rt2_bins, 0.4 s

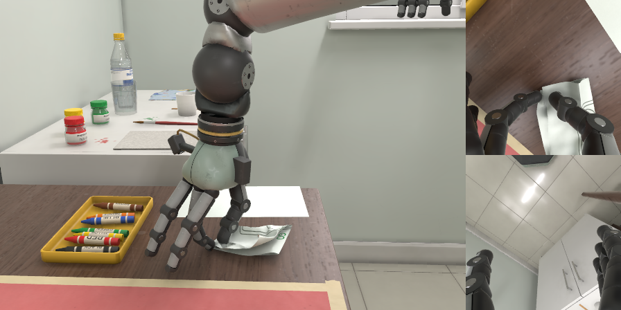R 557 51 1076, 0 0 -100, 0 100 0, 126, tips 0 -75 145, 23 74 147, 0 74 147, -23 74 147. L 496 704 778, 9 2 -100, 3 -100 -1, 8, tips 0 16 145, 23 -90 139, 0 -9 147, -23 -90 139. Camera 13 1084 1088, 73 -62 -29, -65 -76 -1

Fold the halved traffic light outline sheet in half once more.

0 128 128 128 128 128 128 0 128 128 128 128 128 128 128 128 128 128 128 128 128 128 134 128 128 128 237 128 128 128 128 128 128 128 128 128 128 128 128
